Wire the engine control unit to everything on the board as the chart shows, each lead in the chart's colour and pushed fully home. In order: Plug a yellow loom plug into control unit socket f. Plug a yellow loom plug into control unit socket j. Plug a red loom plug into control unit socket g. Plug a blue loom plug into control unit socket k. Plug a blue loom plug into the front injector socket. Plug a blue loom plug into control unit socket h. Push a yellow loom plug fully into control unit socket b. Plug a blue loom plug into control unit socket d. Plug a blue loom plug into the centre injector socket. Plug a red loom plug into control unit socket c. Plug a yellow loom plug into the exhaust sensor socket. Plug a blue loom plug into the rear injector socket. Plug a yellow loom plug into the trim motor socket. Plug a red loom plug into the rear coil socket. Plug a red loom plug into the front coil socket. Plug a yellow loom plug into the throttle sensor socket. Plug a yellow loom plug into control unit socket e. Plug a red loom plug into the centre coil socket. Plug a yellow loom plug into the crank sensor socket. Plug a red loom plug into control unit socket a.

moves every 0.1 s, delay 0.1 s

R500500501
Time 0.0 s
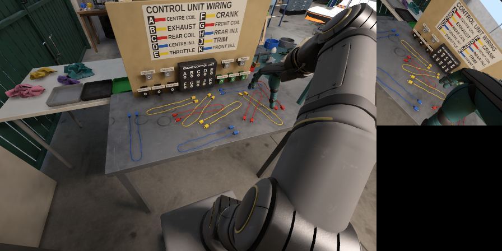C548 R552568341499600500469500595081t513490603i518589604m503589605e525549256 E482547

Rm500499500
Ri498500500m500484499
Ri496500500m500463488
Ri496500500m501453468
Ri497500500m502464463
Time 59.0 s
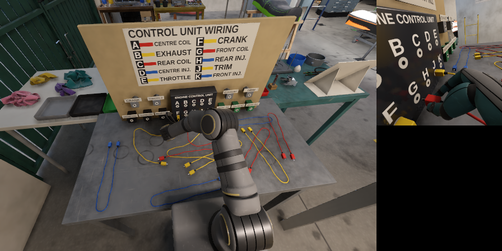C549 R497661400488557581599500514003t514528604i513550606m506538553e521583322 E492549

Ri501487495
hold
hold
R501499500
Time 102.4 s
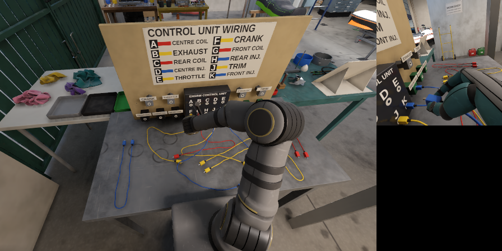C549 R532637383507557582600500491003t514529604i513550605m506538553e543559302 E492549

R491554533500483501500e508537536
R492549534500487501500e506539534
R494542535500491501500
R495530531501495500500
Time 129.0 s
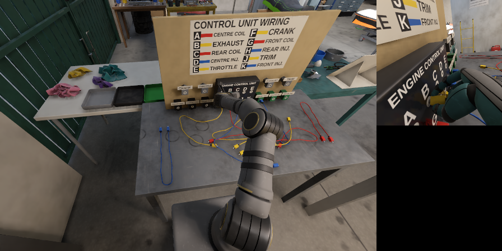C549 R561641434493556582600500508000t504531602i515550604m505537553e552585322 E492549

Ri502482492
hold
R498504503t510516495i503483493
R498504501t509515495i503484494
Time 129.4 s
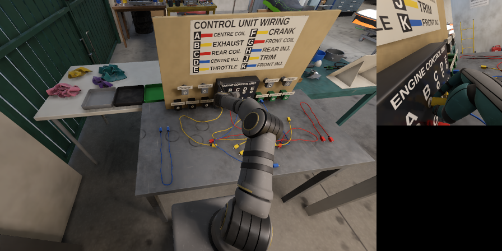C549 R561641434493556582600500509001t504530602i513550604m505537553e552585322 E492549

R497504500t509514495i503485494
R496505501t508515495
Rt506514495i502485494
R496504504
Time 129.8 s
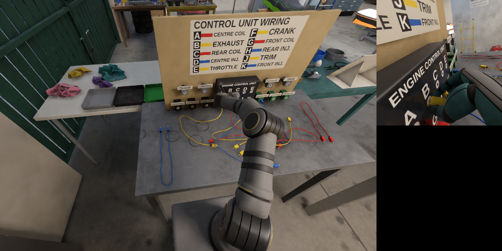C549 R561642433493556583600500508002t506530602i515550604m505537553e552584321 E492549

R496504505i501486495
R496504506t505513496i502485494
Rt504513496
hold
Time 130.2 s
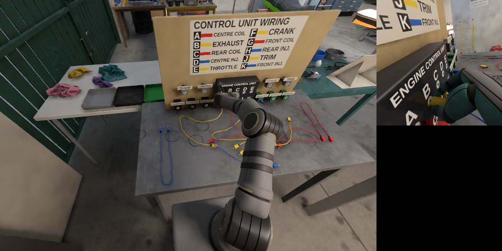C549 R561642434493556582600500508001t505530602i514550604m505537553e552585322 E492549

R496504505
hold
hold
R496504502t504512496
R496504500t503509497i501489496
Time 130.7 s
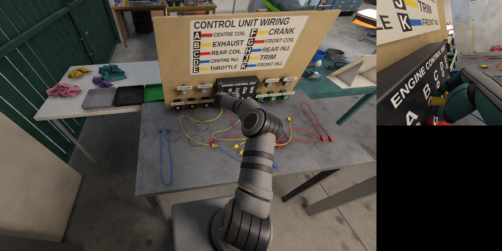C549 R561642434493556582600500508001t504530602i514550604m505537553e552585322 E492549

Rt501503499i500496499
Rt500499500i500501500
Rt500499500
R497504501t500498500i500501500
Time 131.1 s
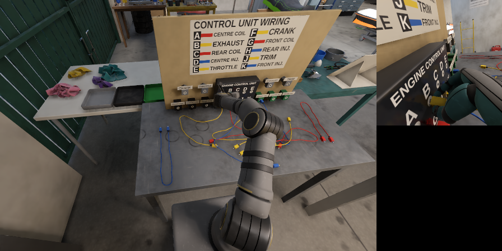C549 R561642433493556583600500508003t504529602i514552604m505537553e552585322 E492549

Rt500497500i500501500
Rt501492501i500504500m500500502
Rt504491502i499506501m500500505
Rt506492502i498507501
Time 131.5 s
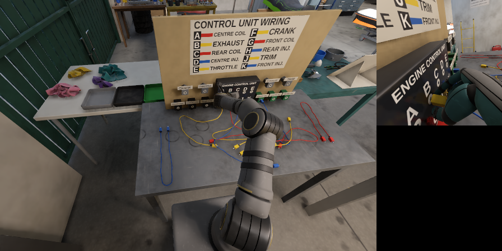C549 R560643433493556582600500509010t505524602i514557605m505537554e552585322 E492549

Rt506495501i498507500m500500505
Rt505498501i499503500m500500505
Rt503499501i500499500
Rm500500503
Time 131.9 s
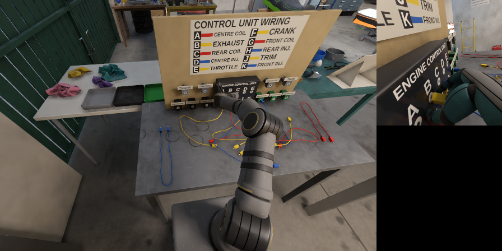C549 R560643433492557582600500509020t511518604i512564605m505537559e552585321 E492549

Rt502499500
hold
Ri500499500
R501500500t502503500i500497500
R504500497i500496500
R507500493t502510498i501490498m500500498
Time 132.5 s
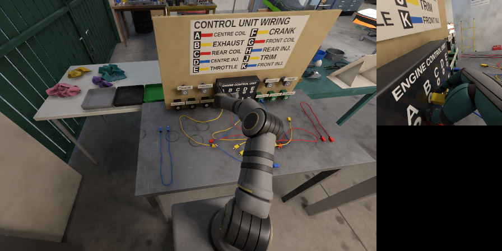C549 R560643433492557582600500509018t512518604i513561605m505537562e552585321 E492549

Rt501517496i502483495m500500497
Rt502523493i503478492
R501500499t499496501i499503501m500500502
Rt500504499i500496499m500500501
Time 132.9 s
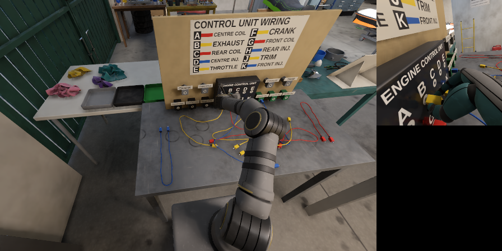C549 R562643431492556582600500509004t513528603i513551603m505537559e553583320 E492549

Rt501513496i502487496m500500499
R500499500t502519493i503482493
R499499503m500500497
R498498505t502520492i503481492m500500497
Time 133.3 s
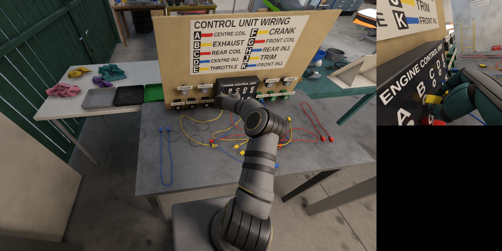C549 R562643431492557582600500509004t513527603i513550604m505537559e553583320 E492549

R497499507
R497499509t504519493m500500497
R497500509
R497500508t508518493m500500498
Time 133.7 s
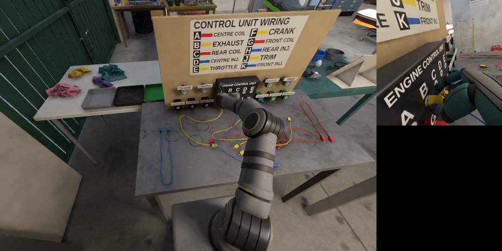C549 R562642433493557582600500508000t508530602i521548604m505537556e553584322 E492549

hold
R497501507t511518493i496483492m500501498
Rt512519493
hold
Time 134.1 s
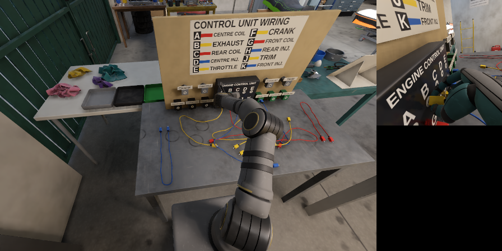C549 R561642434493556582600500508001t508529602i517549604m505537553e552585322 E492549

Rt513520492i502483493
hold
hold
R499502504
